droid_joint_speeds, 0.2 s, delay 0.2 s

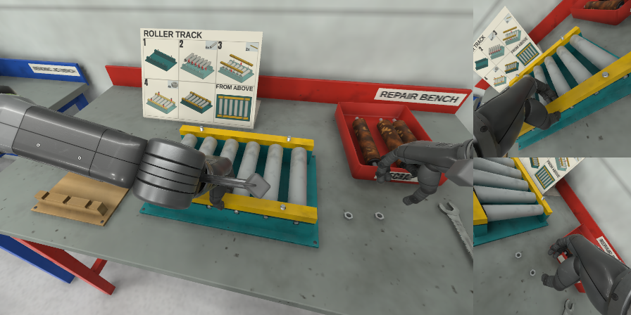R joints 95 67 -77 118 78 -65 24, 490 -234 94, 0 0 -100, 87 49 0, 44, tips 15 17 124, 24 76 126, 7 76 125, -10 40 66, -22 39 60. L joints 121 42 -109 137 60 -78 99, 417 113 75, 1 -2 -100, -100 2 -1, 20, tips 16 -29 124, 24 -64 126, 7 -64 125, -10 -43 56, -22 -42 51. Torso joints 186. Base. Camera 159 17 463, 69 16 -70, 20 -98 -3

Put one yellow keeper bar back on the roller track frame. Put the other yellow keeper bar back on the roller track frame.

[0.00, 0.00, 0.00, 0.00, 0.00, 0.00, 0.00, 0.54, 0.000, 0.000, 0.000, 0.000, 0.000, 0.000, 0.000, 0.000, 0.000, 0.000, 0.000, 0.000, 0.000, 0.000, 0.000, -0.03, 0.01, -0.02, 0.00, -0.04, 0.01, 0.01, 0.94, 0.000, 0.000, 0.000, 0.000, 0.000, 0.000, 0.000, 0.000, 0.000, 0.000, 0.000, 0.000, 0.000, 0.000, 0.000, 0.000, 0.000, 0.000, 0.00]
